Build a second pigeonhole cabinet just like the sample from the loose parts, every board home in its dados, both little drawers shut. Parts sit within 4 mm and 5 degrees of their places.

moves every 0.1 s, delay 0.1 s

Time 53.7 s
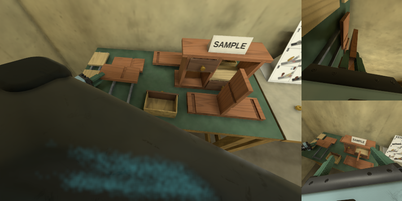C559 R574514281481549585592478533110e632542209 L438611353559513579508401511015e381600236 E528558

R493500523506485491500 L534480499497511494500
R490502527508481489489 L542476498497514493500e492496531
R486506526509479489500 L545474497497515492500e496500533
R484509523511479488491 L545472496496516491500e500501536
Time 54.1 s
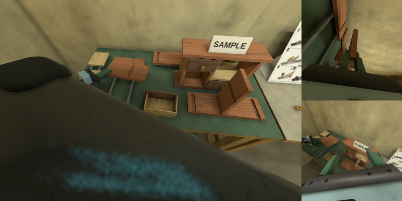C559 R571514290470545584580464548084e631547215 L452604352571511569502401514015e377598246 E528558

R481514519512480488500 L543471495496516491500e503503536
R478517516513480488492 L542469495497516492500e507504536
R476522515512480488500 L540471494497516492500e510505535
R475521513513481487490 L538470494497515491500e513506534
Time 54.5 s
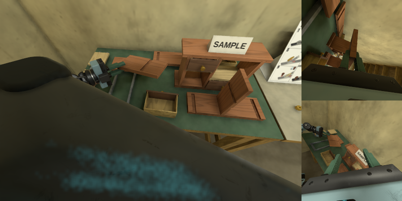C559 R563520298452538579554442561067e628557221 L471592350587505550494402521015e378599262 E528558

R475524512513481487500 L536472493497515491500e516507533
R474525511513481488494 L534471492497516492500e519508532
R474524510513481488500 L532471492497516492500e523508531
R474526509513480488500 L531473493497515492500e525508530
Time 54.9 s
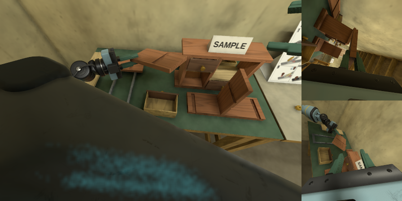C559 R552530304437534570524423559051e623567226 L486580347596496528488404527015e384601277 E528558

R475526509513481488500 L528474493497515492500e527508528
R477526509512482489500 L526476493496514492500e528507526
R482520507510485491500 L521480494497512493500e524505520
R488514505507490494500 L514486496498508495500e518504513
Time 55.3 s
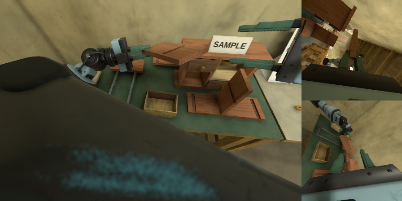C559 R541541308425534557494411546051e617575232 L499569344599486507485408535015e395604289 E528558

R493507502504495496500 L507493498499504498500e510502506
L502498499499501499500
R500500500500500500500
hold
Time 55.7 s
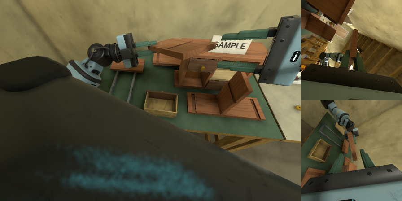C559 R538545309422535552484409538051e615577234 L503566343598483499484409538015e400605293 E528558

R501500500
hold
hold
hold
R491502506501500500500
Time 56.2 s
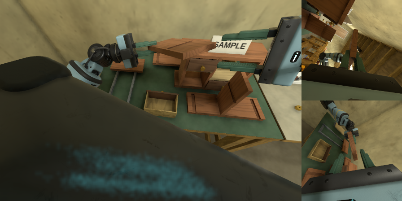C559 R538545309422535552485409539051e615577234 L503566343598482499484409538015e400605293 E528558

R482505512501499500500
R477507514501499500500
R478508514
R480508513
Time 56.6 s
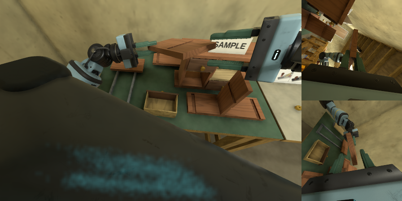C559 R532547313422534552484409537051e612578239 L503566343598483499484409538015e400605293 E528558

R484507511
R491504506
R497502502
R500500500
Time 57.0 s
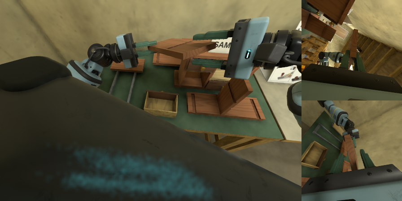C559 R525550318422534552484408537051e608579243 L503566343598483499484409538015e400605293 E528558

R500500500500500500460
R500500500500500499460
R500500500500500499460
R500499499500500500468
